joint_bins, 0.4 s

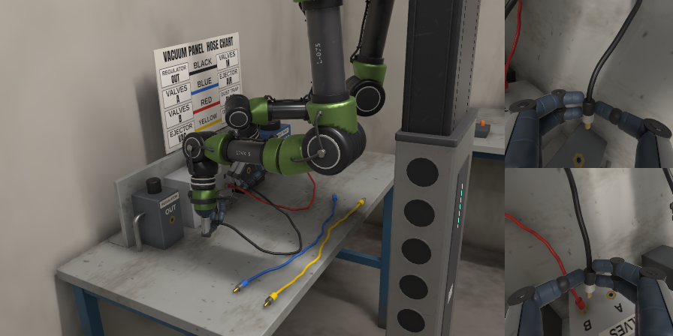R joints -36 2 91 -18 -112 -43, 404 -3 902, 9 23 -97, 25 94 24, 9, tips 0 -13 128, 12 12 130, -12 14 131. L joints -2 -13 101 -13 -92 -71, 381 178 873, 13 -43 -90, -27 85 -44, 11, tips 0 14 128, 12 -14 130, -12 -14 130. Torso joints 788. Base. Camera -324 1058 1469, 51 -78 -37, -85 -53 -6

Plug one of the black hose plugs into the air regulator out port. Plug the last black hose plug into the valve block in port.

114 173 51 121 159 113 0 128 128 128 128 128 128 128 128 128 140 160 94 126 143 76 0 128 127 127 128 129 128 128 129 128 128 128 128 128
